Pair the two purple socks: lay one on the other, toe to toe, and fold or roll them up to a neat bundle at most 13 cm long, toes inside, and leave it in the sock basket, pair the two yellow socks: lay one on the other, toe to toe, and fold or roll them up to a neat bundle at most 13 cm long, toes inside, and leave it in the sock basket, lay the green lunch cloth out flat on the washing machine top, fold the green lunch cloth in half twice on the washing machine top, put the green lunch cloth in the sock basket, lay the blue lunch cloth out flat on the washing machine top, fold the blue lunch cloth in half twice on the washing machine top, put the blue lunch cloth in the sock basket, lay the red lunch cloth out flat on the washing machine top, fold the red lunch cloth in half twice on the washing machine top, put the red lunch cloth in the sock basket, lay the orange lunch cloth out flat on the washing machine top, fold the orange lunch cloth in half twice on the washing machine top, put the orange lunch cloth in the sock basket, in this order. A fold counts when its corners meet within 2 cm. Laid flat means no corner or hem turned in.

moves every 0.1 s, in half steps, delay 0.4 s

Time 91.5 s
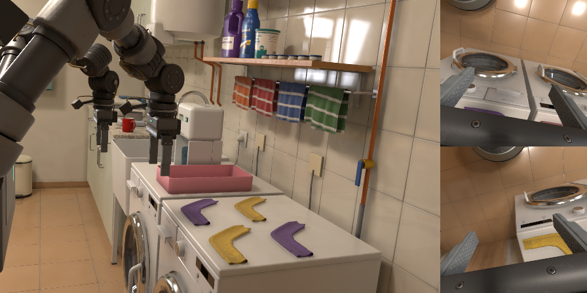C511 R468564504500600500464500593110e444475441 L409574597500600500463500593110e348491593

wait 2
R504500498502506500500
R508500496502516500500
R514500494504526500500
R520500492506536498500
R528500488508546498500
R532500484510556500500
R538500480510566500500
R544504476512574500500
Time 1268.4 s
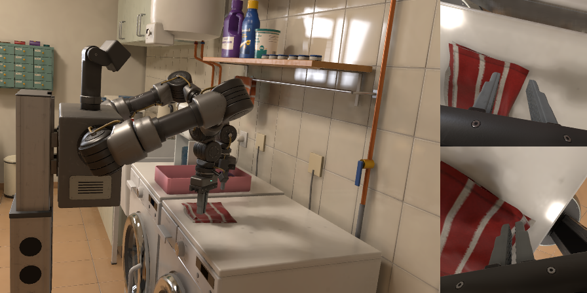C511 R495625601498600497452496413007e511523553 L506616650493600498594507534040e463523686

R500508500
R500508500
hold
R498502498500500500506
R498502496
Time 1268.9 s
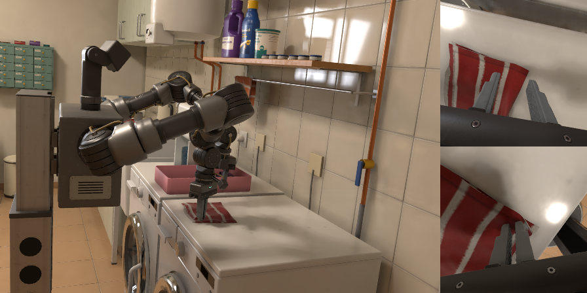C511 R495630601498600497451496413007e512526555 L506616650493600498594507534040e463523686

R496502494502500498511
R496502494
R496502494502500500505
R498500494502500500500
R498502494
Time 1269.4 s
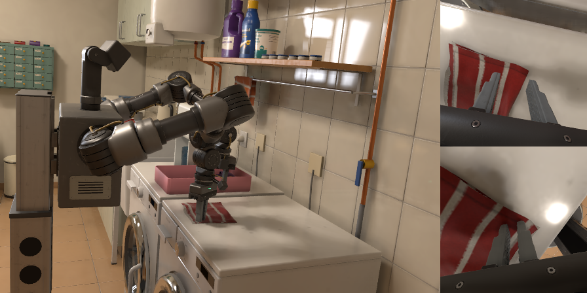C511 R494631601499600497451497413018e512527554 L506616650493600498594507534040e463523686

R498502496
R498500496500500500505
R498500498
R498502498500500500505
R496502496
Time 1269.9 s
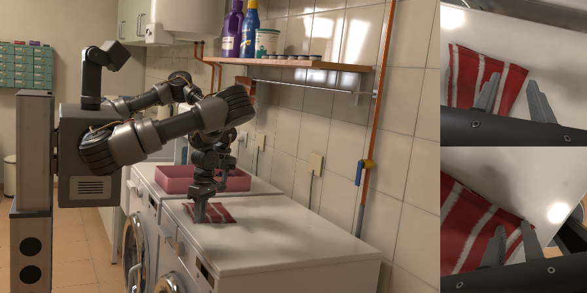C511 R494631600499600499451498413023e512527553 L507616650493600498594507534040e463523686

R496500494
hold
hold
hold
hold
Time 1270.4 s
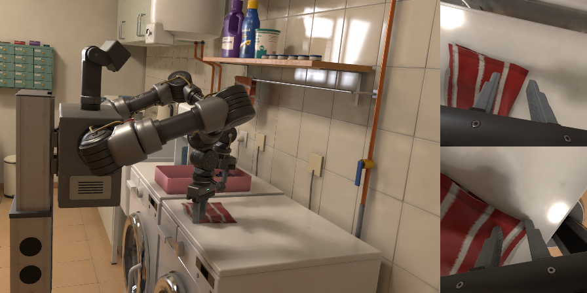C511 R493631599499600499451499413033e513526552 L506616650493600498594507534040e463523686

hold
R500502500502500500496
R500502498502500498493
R498502496
R498502496502500500497
R498502496
hold
R498502498
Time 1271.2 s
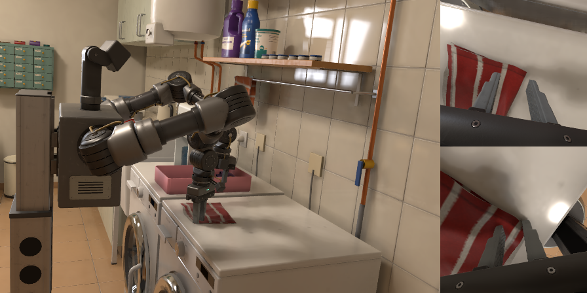C511 R493631598500600500451500413026e513527551 L506616650493600498594507534040e463523686

hold
R498502498
hold
hold
hold
hold
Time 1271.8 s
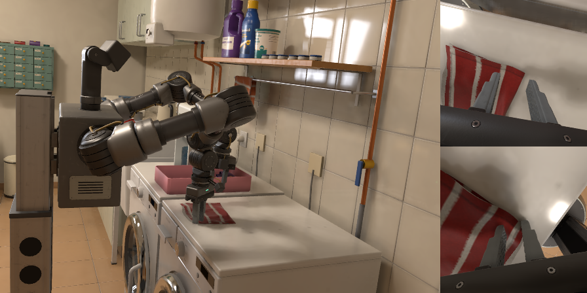C511 R493631598500600501451500413023e513527550 L506616650493600498594507534040e463523686

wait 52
R500500498
R500498498
R498496500
R498492500500500498503
R500490502
R502488502500500500507
R502486504
R502482504500500500503
R502474504
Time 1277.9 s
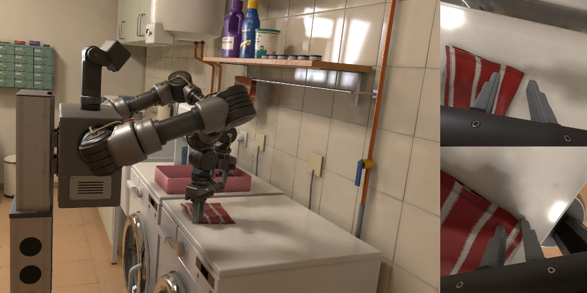C511 R492630597500600500451500413023e513526550 L507616650493600498594507534040e463523686

R502466504500500500503
R502464504
R502468502
R500482500e490480498
Re494488502
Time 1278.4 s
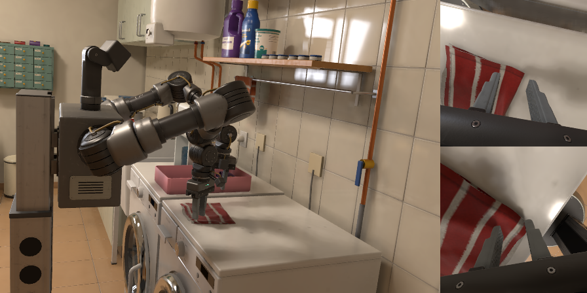C511 R493625598500600500451501413036e511522549 L507616650493600498594507534040e463523686

R500500500
hold
hold
R502498502500498500500 L498500498500502498500
R508498504500496502503 L494500498500506498503
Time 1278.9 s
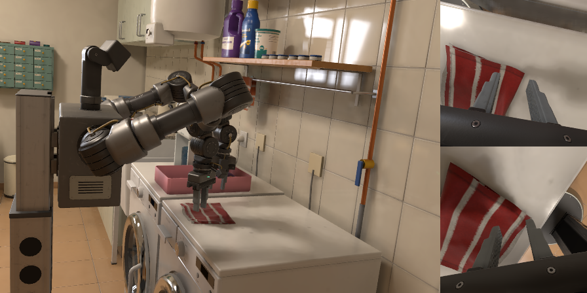C511 R493620599500600500451501413036e509518548 L506616650493600498594507534040e463523686

R514496508498492502500 L488500496500512498500
R522494512498488504505 L484500496500516498500
R528492516500484504500 L480500492502522496500
R534492516500482506500 L476500492502526496500
R536492518498482506500 L472502488502532496500
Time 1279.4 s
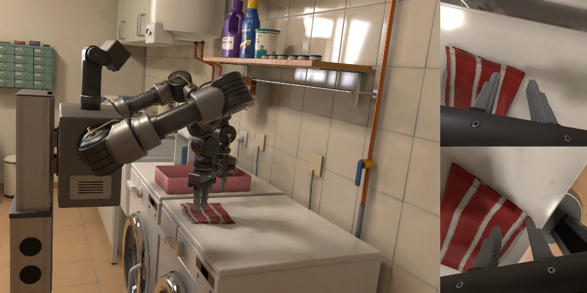C511 R494619599499600500453500412036e509518548 L506616650494600498595506532043e463522687

R538492520498480506503 L470502488502534494500
R538490522500478506500 L468502488502536494500
R538490522500478506500 L468502490502538494503
R536492520498478506500 L468502488502538494500
R534494520498478506503 L470502488502538494500e490484498
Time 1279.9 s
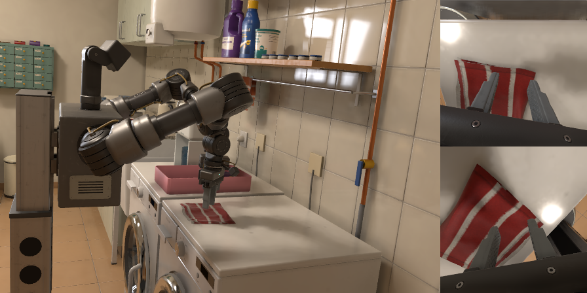C511 R502617603495600499466497406044e509519549 L500616648497600500599503510043e461520688

R528494520500480506500 L472504490502538496500e490484496
R522496518500482506500 L474504490502538496500
R516498516500484506500 L478502490502536496500
R512500516500484506500 L482502492502534496500
R510502518502484506500 L486504494502532496500
